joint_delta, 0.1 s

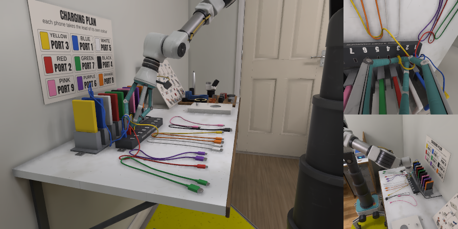R joints 70 41 -116 97 52 -33 15, 583 -112 59, 26 30 -92, 41 83 38, 14, tips 0 -12 196, 7 -1 200, 18 11 195. Torso joints 520. Base. Camera 214 562 286, 30 -92 -25, -95 -30 -2

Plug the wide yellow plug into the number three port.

R496497500495498503500559t500534485i449475465m528463470 B500500500
